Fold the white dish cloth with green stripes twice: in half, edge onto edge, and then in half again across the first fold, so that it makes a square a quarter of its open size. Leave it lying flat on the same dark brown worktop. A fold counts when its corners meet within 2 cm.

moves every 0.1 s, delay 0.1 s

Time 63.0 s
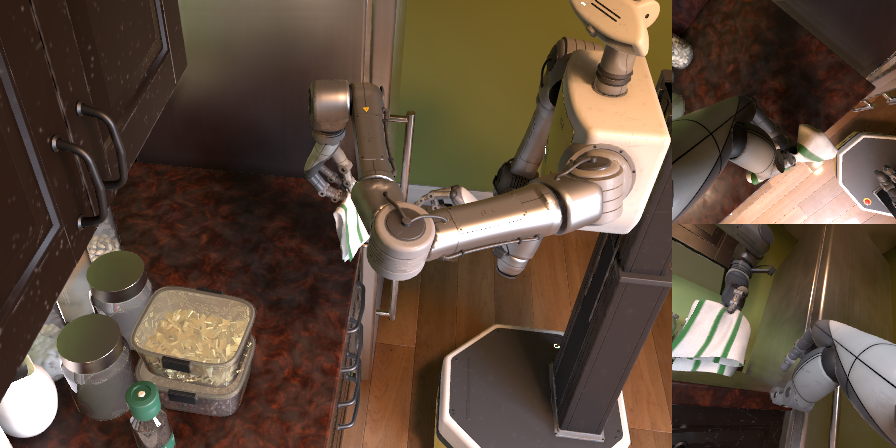C543 R552779561411543516467416542015t515529634i516573636m507547580r489543571e622808622 L509748544557580483577440479000t517459634i526447635m506447636r489449632e529707465

L533506484495500500500t506456475e509484483
L529511486496500500500t506456475e507496486
L524516489497500500500t506456475
L516518493t506456475
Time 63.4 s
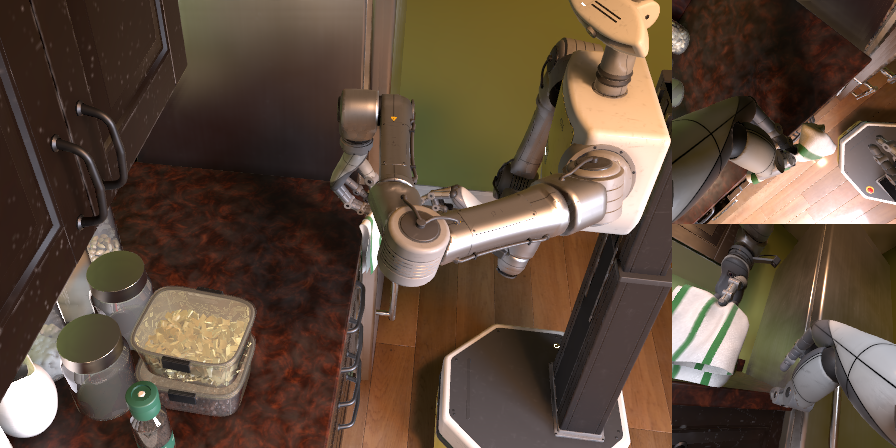C543 R552779561411543516467416542015t515529634i516573636m507547580r489543571e622809622 L522752537556580478578440482000t517459634i526447635m506447636r489449632e533702457

L507515497t506456475
L498508501t506456475
L491501505499500500500t506456475
L484499507t506456475
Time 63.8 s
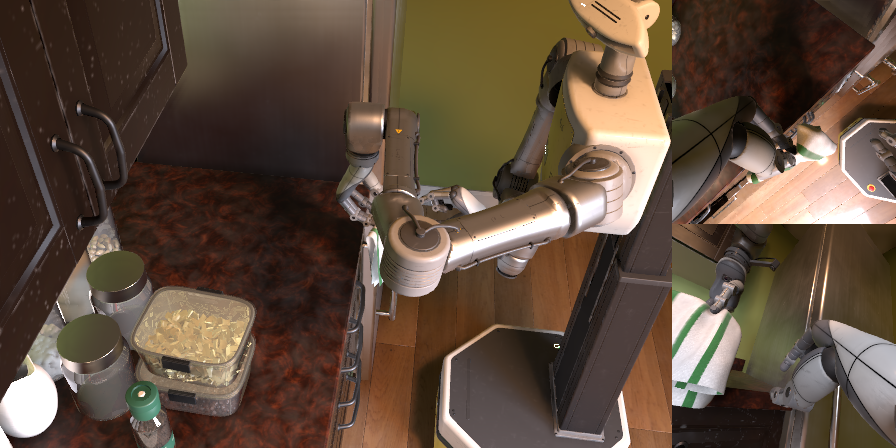C543 R552779561411543516467416542015t515529634i516573636m507547580r489543571e622809622 L524758536557579478578439483000t517459634i526447635m506447636r489449632e534705455

L480499507t506456475
L479499507500500500500t506456475
L480499507t506456475
L480499507t506456475
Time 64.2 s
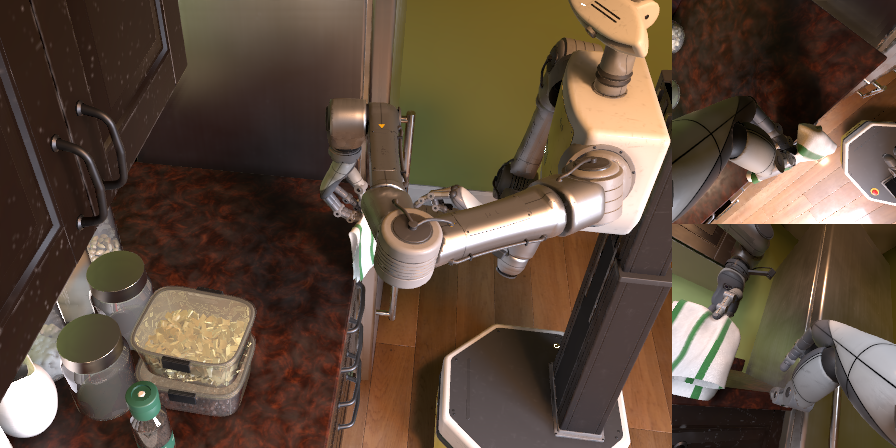C543 R552779561411543516467416542015t515529634i516573636m507547580r489543571e622809622 L514757538557579477577439483000t517459634i526447635m506447636r489449632e532705459

L480499507t506456475
L479499507t506456475
L479499508t506456475
L479499508t506456475
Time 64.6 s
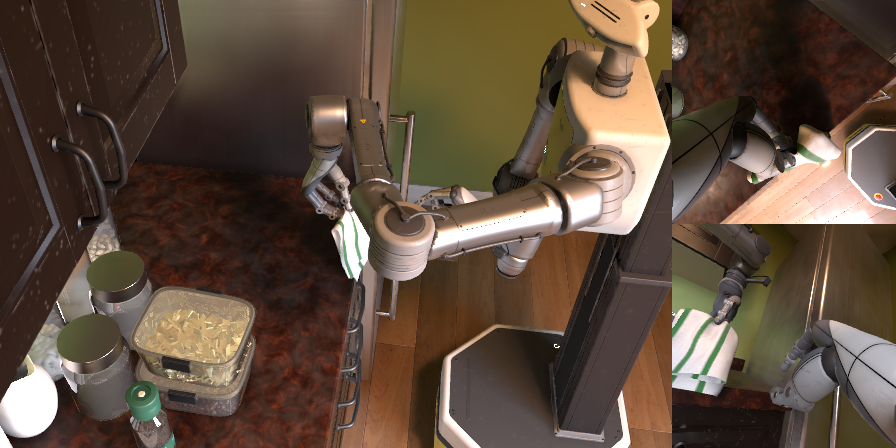C543 R552779561411543516467416542015t515529634i516573636m507547580r489543571e622809622 L506758541557579477577439483000t517459634i526447635m506447636r489449632e530706465

L480499508t506456475
L480498508t506456475
L481498510t506456475
L483498512t506456475
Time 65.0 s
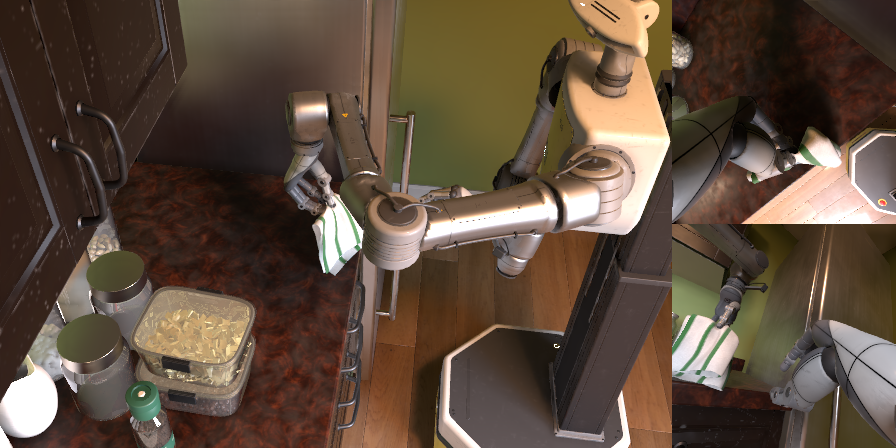C543 R552779561411543516467416542015t515529634i516573636m507547580r489543571e622809622 L497757544557579477577439483000t517459634i526447635m506447636r489449632e527707471

L486498515t506456475
L489498519t506456475
L492498519t506456475
L495498516t506456475
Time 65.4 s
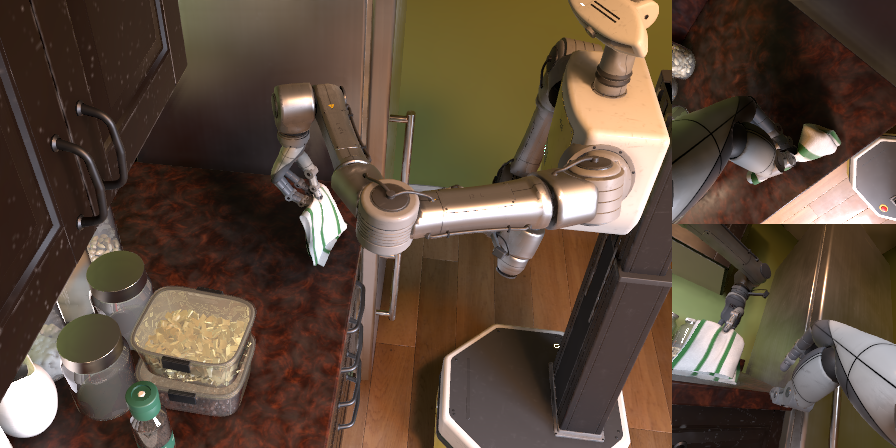C543 R552779561411543516467416542015t515529634i516573636m507547580r489543571e622809622 L489757551557579477577439483000t517459634i526447635m506447636r489449632e525707479

L497499511t506456475
L499499505t506456475
Lt506456475
Lt506456475
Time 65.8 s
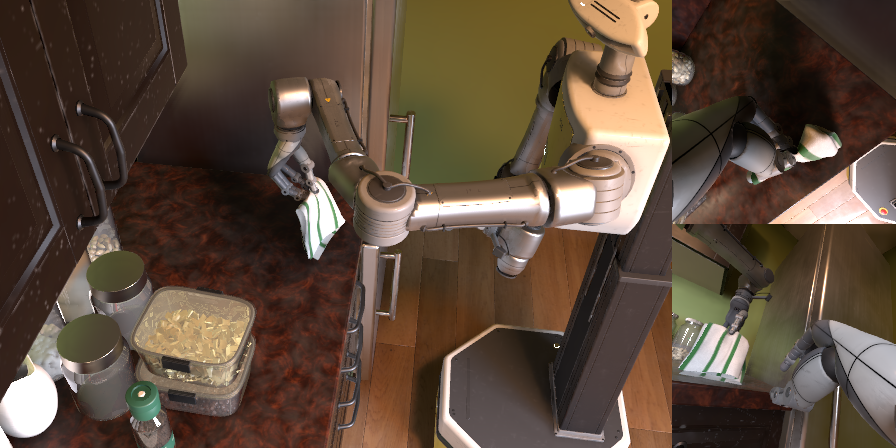C543 R552779561411543516467416542015t515529634i516573636m507547580r489543571e622809622 L487757555557579477577439483000t517459634i526447635m506447636r489449632e524707485

Lt506456475
Lt506456475
Lt506456475
Lt506456475
Lt506456475
Lt506456475
Lt506456475
L502499501t506456475
L503500502500499500500t506456475
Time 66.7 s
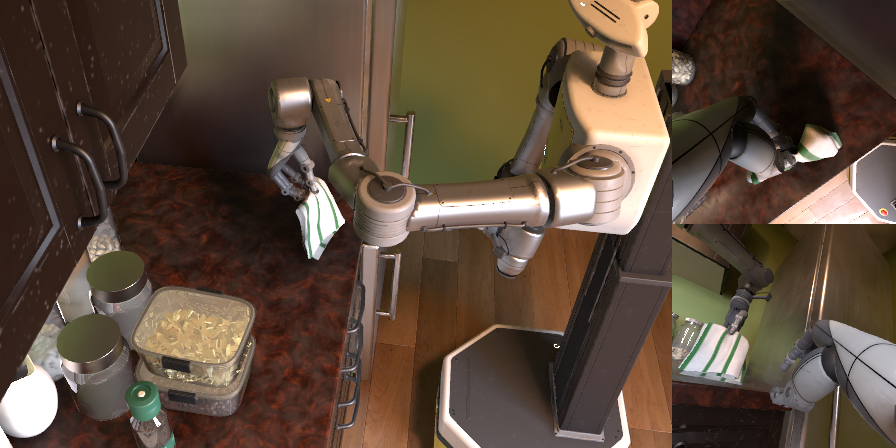C543 R552779561411543516467416542015t515529634i516573636m507547580r489543571e622809622 L487757554557579477578439483000t517459634i526447635m506447636r489449632e524707485

L505501503500498500500t506456475
L506501503500497500500t506456475
L506501503500497500500t506456475
L506501503500497500500t506456475
